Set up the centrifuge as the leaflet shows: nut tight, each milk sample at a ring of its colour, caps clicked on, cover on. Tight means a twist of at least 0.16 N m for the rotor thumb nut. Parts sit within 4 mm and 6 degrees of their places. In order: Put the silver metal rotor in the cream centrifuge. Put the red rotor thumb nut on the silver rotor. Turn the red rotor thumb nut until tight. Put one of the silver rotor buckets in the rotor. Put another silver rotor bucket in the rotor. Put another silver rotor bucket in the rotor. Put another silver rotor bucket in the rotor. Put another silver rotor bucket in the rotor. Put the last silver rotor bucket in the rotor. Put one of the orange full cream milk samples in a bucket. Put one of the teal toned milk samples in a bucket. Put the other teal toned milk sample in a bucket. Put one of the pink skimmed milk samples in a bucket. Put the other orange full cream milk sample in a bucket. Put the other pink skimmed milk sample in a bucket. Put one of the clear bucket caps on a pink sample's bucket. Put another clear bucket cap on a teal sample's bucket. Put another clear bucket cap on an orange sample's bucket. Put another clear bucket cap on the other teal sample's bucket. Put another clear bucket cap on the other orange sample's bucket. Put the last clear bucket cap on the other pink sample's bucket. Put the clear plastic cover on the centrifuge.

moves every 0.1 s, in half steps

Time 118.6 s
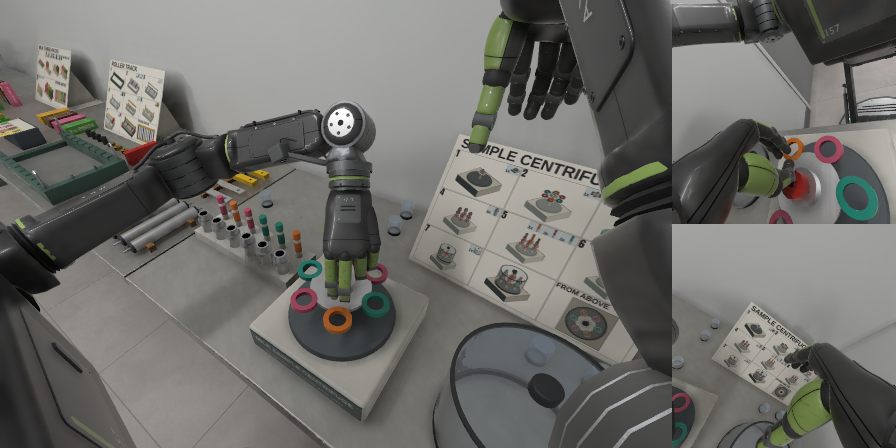C539 R543533330500600500567500574096t515488623i521606624m504606625r487607622l472604602e528530253 L500595333501600499497501600012t522452618i523425626m507424625r490459566l479461560e433567375

L505516540502404502500t489558505
L501516540502400502500t487558504e423482547
L496516538502402502500t485557504
L494516536502402502500t483557504
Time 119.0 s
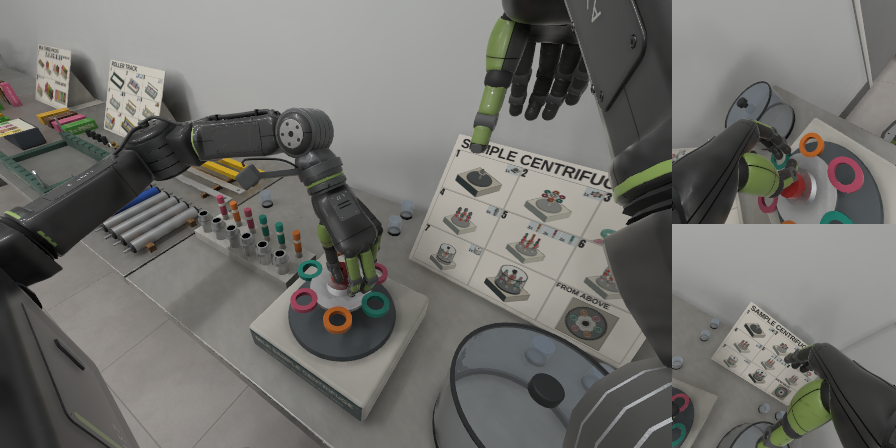C539 R543533330500600500567500574096t515488623i521606624m504606625r487607622l472604602e528530252 L501595334501600499441501581013t526453618i523425626m507425625r490459566l479461560e419562384

L492516535502404502500e450442509
L490516533502406504500t480555503
L486518529502406504500t477554501
L484518527502408504500t476551501
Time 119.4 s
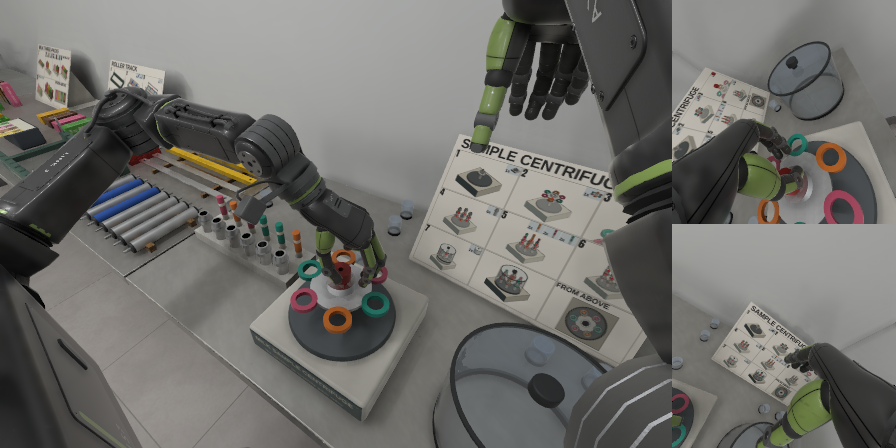C539 R543533330500600500567500574096t515488623i521606624m504606625r487607622l472604602e528530252 L502595335501600499403501525024t528464622i523425626m507425625r490459566l479461560e412549383

L491506515498408498500t484518497e520440463
L500498498500406500500t504484502
L501496490502404500500t509476503
L499496492502404500500t510480501e556454432
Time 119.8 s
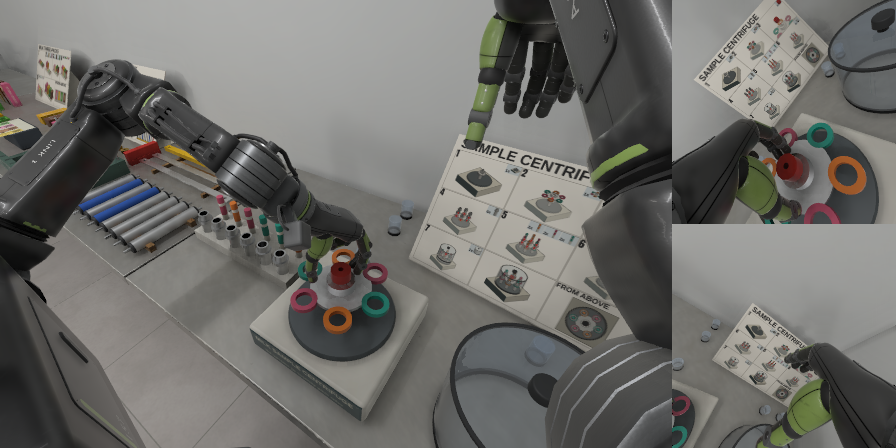C539 R543534332500600500567500574096t515488623i521606624m504606625r487607622l472604602e528530252 L500597339500600499409499458057t508497624i523425626m507425625r490459566l479461560e418537374

L498498498502404500500
L496498502502404500500
L496498502502406500500e564500442
L496496502502418500500e562530464
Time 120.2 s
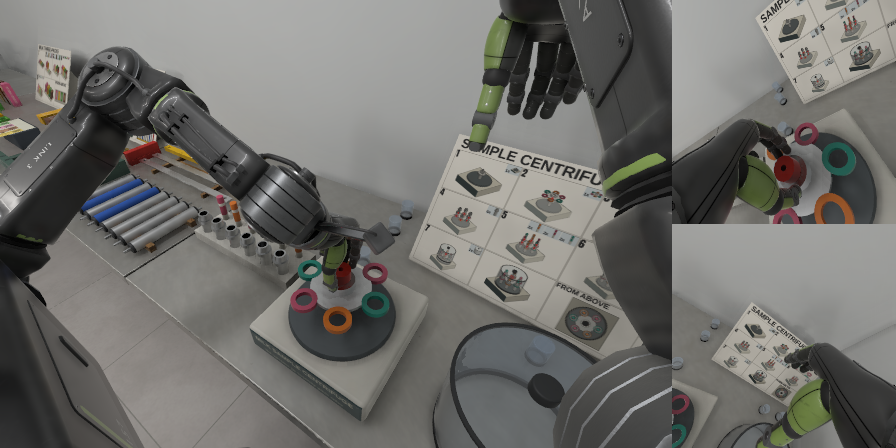C539 R543533331500600500567500574096t515488623i521606624m504606625r487607622l472604602e528530252 L500597338501600500465500406042t515482624i523425626m507425625r490459566l479461560e431533360

L496498500500434502500e551540477
L496500500500450502500
L496498498500466500500
L496496498502482500500
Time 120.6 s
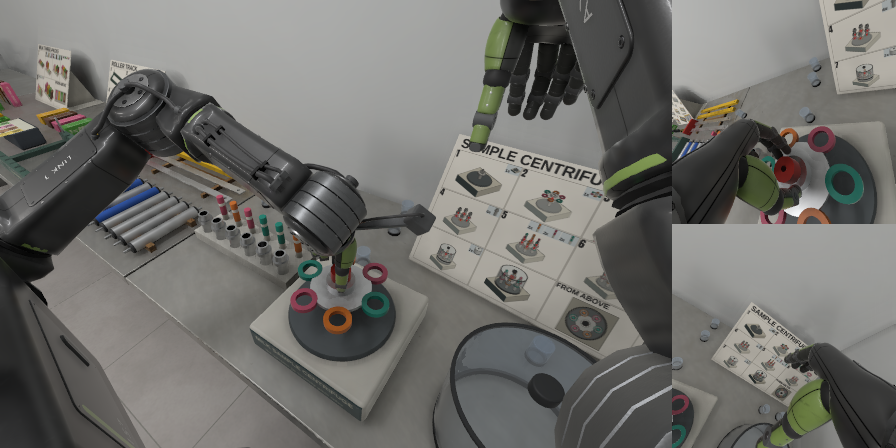C539 R543534331500600500567500574096t515488623i521606624m504606625r487607622l472604602e528530252 L500597338500600500503500400042t515482624i523425626m507425625r490459566l479461560e439538356

hold
L498498500500500500500
hold
hold
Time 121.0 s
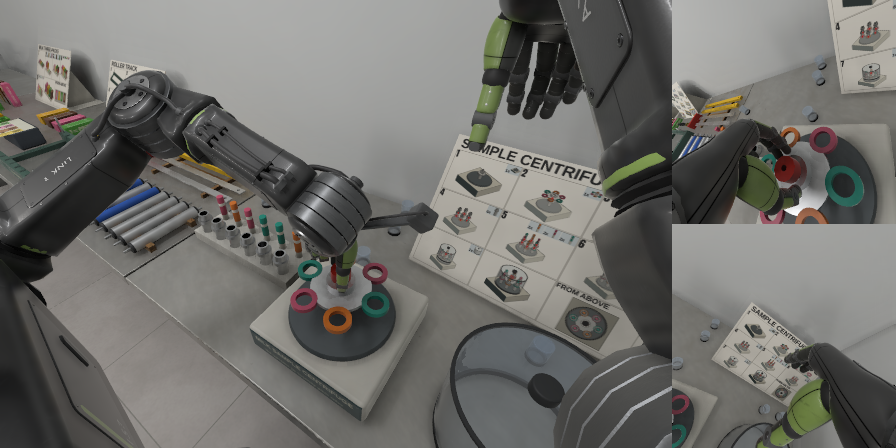C539 R543534331500600500567500574096t515488623i521606624m504606625r487607622l472604602e528530252 L500597338500600500506500400042t515482624i523425626m507425625r490459566l479461560e439539356

Lt500501500i500503499m500501500
Lt500497500i500506499m500505500
hold
Lt500496500i500504500m500505500
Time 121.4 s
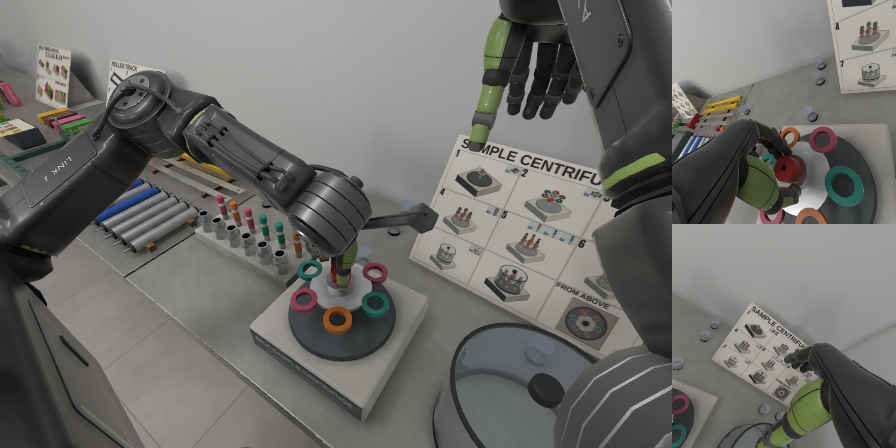C539 R543534331500600500567500574096t515488623i521606624m504606625r487607622l472604602e528530252 L500597338500600500506500400035t515480624i523431625m507429625r490459566l479461560e439539356

Lt500496500i500503500m500505500
Lt500496500i500503500m500505500
Lt500496500i500504500m500505500
Lt500496500i500499500m499500500
Lt500493499i500502500m499504499
Lt501481495i499508498m499509496r500500497l500500498
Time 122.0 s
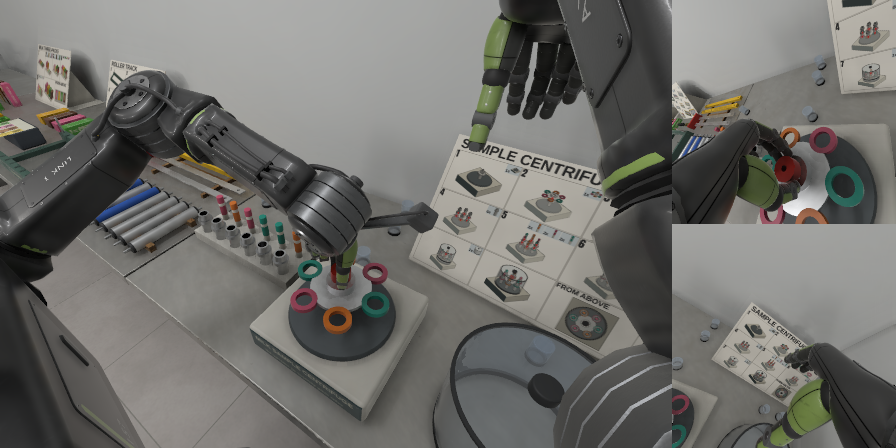C539 R543534331500600500567500574096t515488623i521606624m504606625r487607622l472604602e528530252 L500597338500600500505500400028t515475624i523432625m506433626r490459566l479461560e439538356

Lt503471490i498515495m500516493l501500497
L496500500t503470489i498515495m500516493r500500497
Lt503470489i498516495m499518493r500500497l501499497
L496500500500506500500r500500497
L498500500500516500500m499517493l500500498
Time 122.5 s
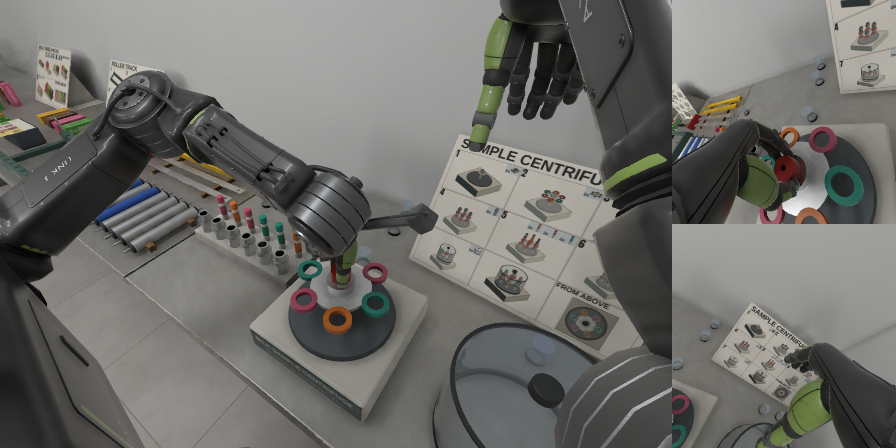C539 R543534331500600500567500574096t515488623i521606624m504606625r487607622l472604602e528530252 L500597338500600500504500400024t515474624i524434625m505434625r490459561l479460555e439538356

L498500500500528500500r500500497l500500498
L498500500500540500500
L498500500500552500500r500499497l500499498e474510540
L498500500500564500500t498470488l500499498
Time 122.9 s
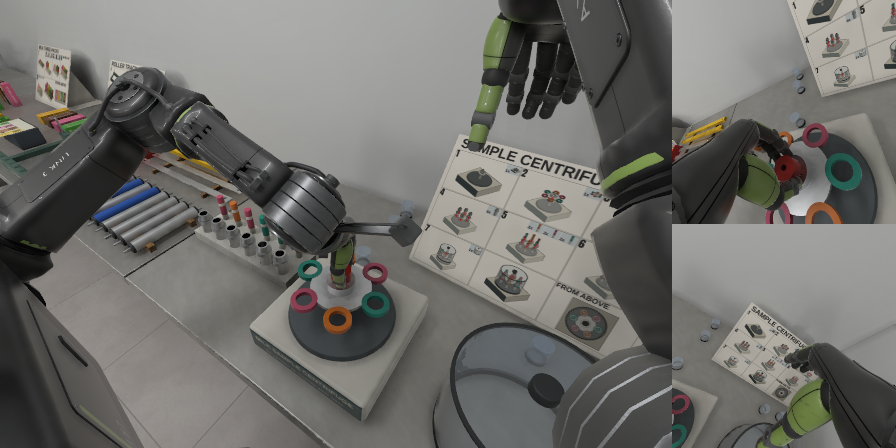C539 R543533331500600500567500574096t515488623i521606624m504606625r487607622l472604602e528530252 L500597338500600500476500403023t521473624i523434625m505436625r490459558l479460553e435539361

L500500500500572498500
L500498500500574498500t492471489m501513495r499499499l500499499e455526555
L500498500500574500500t488471489i499516495l500499499
L502498498498576500500
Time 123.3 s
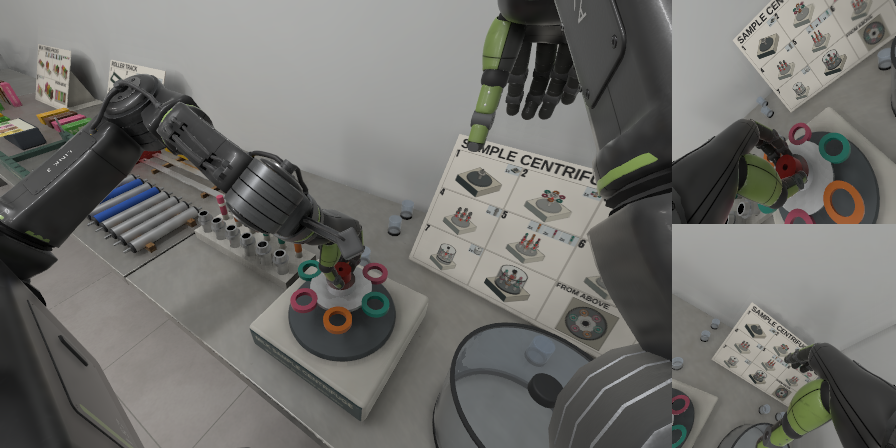C539 R543534331500600500567500574096t515488623i521606624m504606625r487607622l472604602e528531252 L500597339499600500431500427019t531471623i522434625m504441624r490458557l478458551e426543372

L502498496498576498500t479472489m501507496r500499499
L502498494500578498500t475472489i499518494e455530543
L501496492500578498500t485472490i498519495m501510496
L501496492498578498500
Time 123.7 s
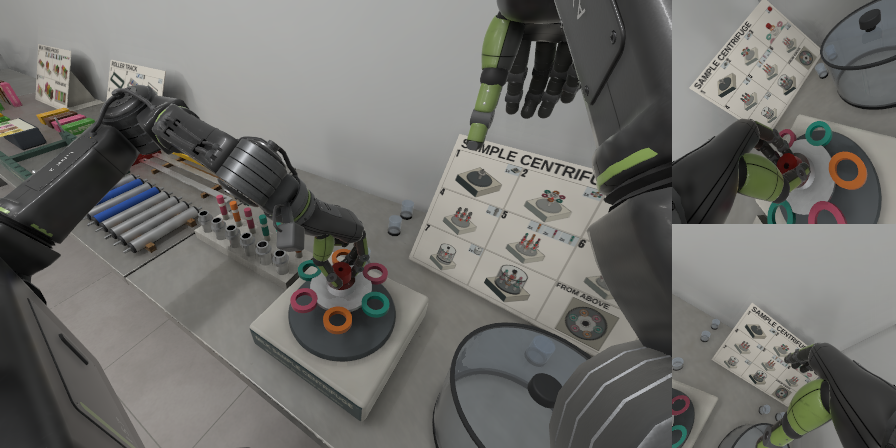C539 R543533331500600500567500574096t515488623i521606624m504606625r487607622l472604602e528530252 L500598340500600501404500471010t539465621i524434625m504446623r490457556l478458551e417550381

L501496490498580500500t481475491i498520494m501509496
L501496486498580500500t479475491i497521493m501508495
L499496484498580502500
L495496484498580502500
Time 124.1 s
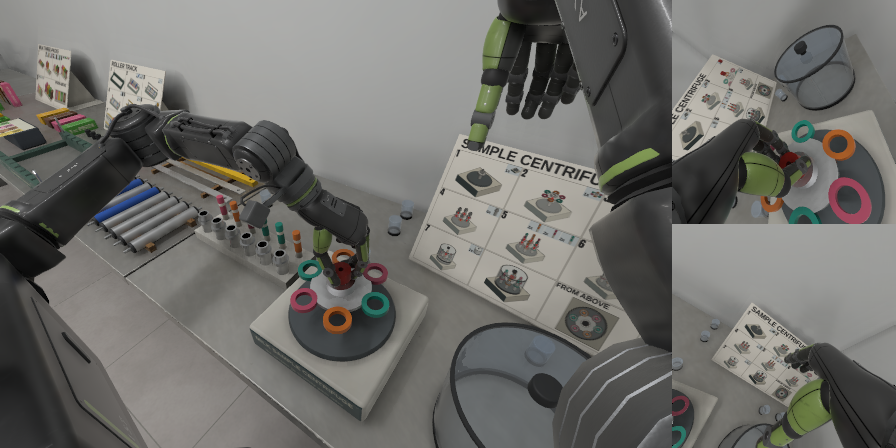C539 R543534332500600500567500574096t515488623i521606624m504606625r487607622l472604602e528530251 L501598340501600502403500524000t545458618i521435625m505455621r490457556l478458551e413559386

L493496484496580502500
L493498484496580504500
L491498485498578504500t477489497i502522494m500499500e539532485
L489498487498578504500t477489497i501523493m500499501
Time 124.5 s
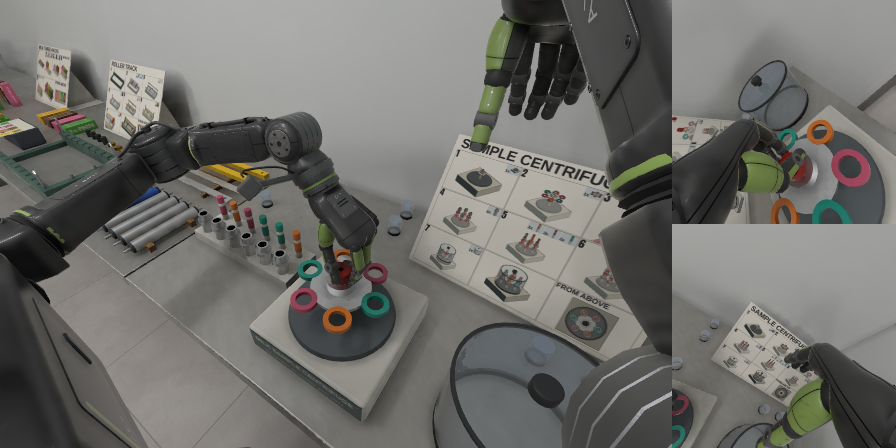C539 R544534331500600500567500574096t515488623i521606624m504606625r487607622l472604602e528530251 L502598339502600501425501566000t544448615i520435625m505460617r490457556l478458551e418567385

L487498489498578504500e550516473
L484498493500578506500
L484498493500578504500t478497501e560500460
L482498495502578504500
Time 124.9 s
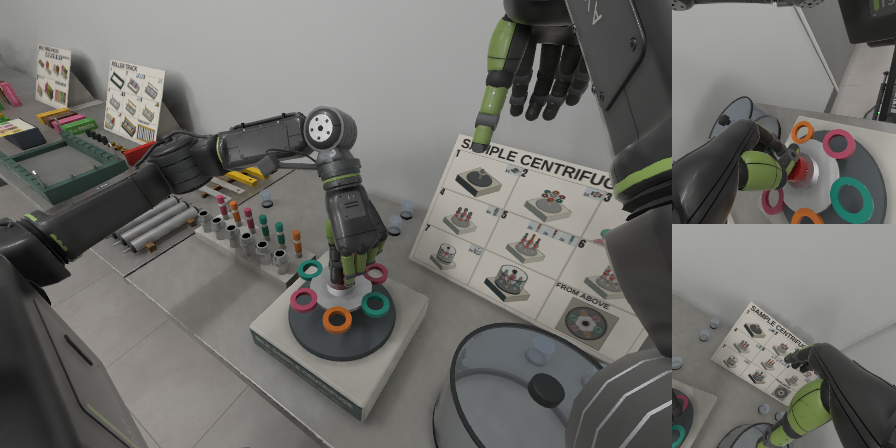C539 R544534331500600500567500574096t515488623i521606624m504606625r487607622l472604602e528530251 L503597338502600499476501597000t536436610i520438626m505465614r490457556l478458551e429569379

L480498501502572504500t484504505i501520493m500492505
L480500507502560504500t490503504i501521493m500499502
L483500509502548504500t490503504
L483502511502536504500i499522492e526486470
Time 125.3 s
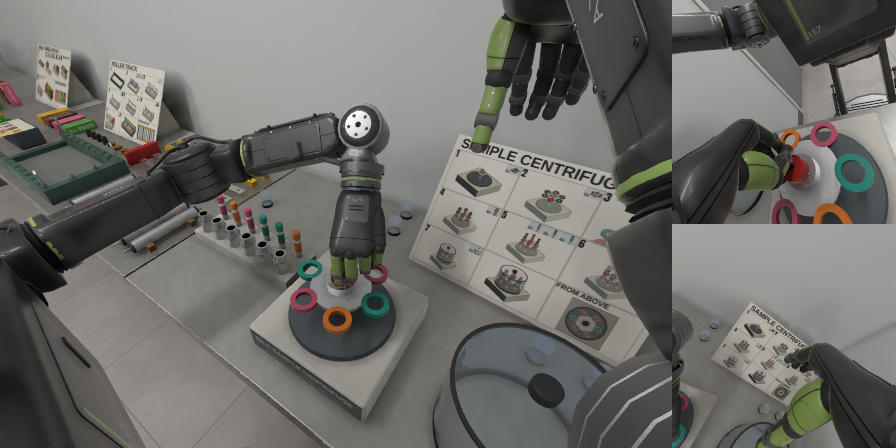C539 R544534330500600500567500574096t515488623i521606624m504606625r487607622l472604602e528530252 L503597336501600499519501598000t531435610i522438626m505463617r490457556l478458551e439568370

L483502513502522502500t488502503i498523492m500498501
Lm500498501
hold
Lt487501502i497524491
Lt490501502i497521492m500498501
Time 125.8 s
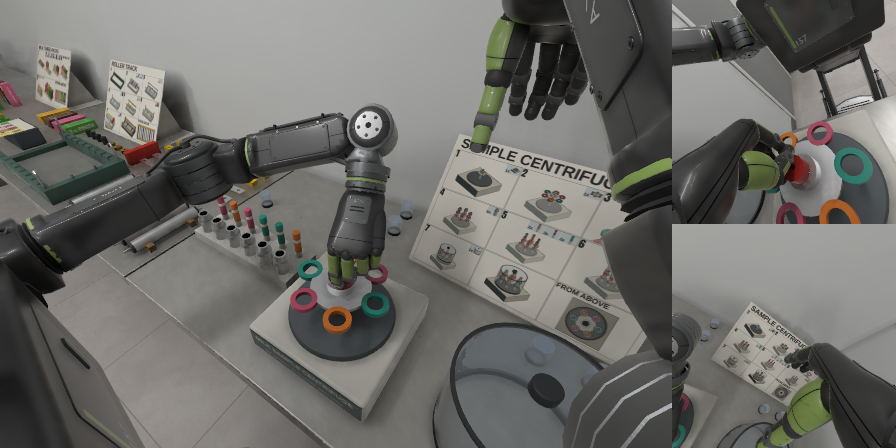C539 R543534331500600500567500574096t515488623i521606624m504606625r487607622l472604602e527530252 L503597336501600499528501596000t532436611i523439627m505463617r490457556l478458551e441567368

Lt489504504i497520493m500494503r500500501l500500501
Lt489522510i499506497m501484506r500501504l501502503
L483502515t489536513i501492499m501467509r500502508l501501505
Lt487542513i501492498m501468508r500501505l500502504
L483502513t486551515i502487499m501466509
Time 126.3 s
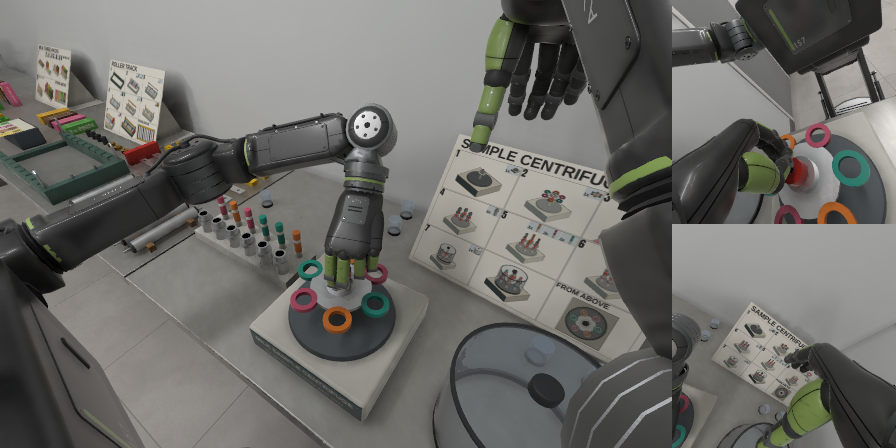C539 R543533331500600500567500574096t515488623i521606624m504606625r487607622l472604602e528530252 L501596335500600499529501596000t527441611i523432625m506437624r490459563l478460556e440567368

L491504517502500500500t483555513m501473503r500500502l500500502
Lt483557510i500495500m501490500l500500502
Lt484562508i500499500m500499500r500500502
Lt484562507r500500502l500500502
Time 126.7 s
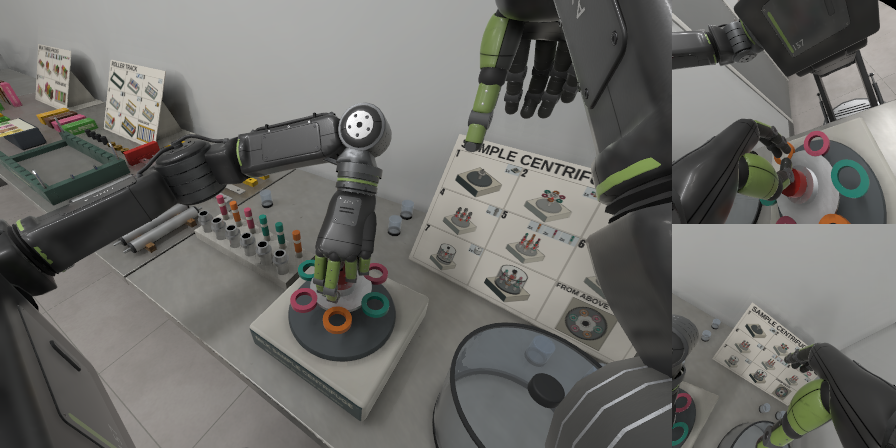C539 R542533330500600500567500574096t515488623i521606624m504606625r487607622l472604602e528530252 L499595334500600499530501595012t521450614i524425625m506423625r490459564l478460558e440567368

Lt484561507
L512514531502488500500r500501501l501501502
L514514533502476500500t484559506l501501501
L514516533502458500500t484560505
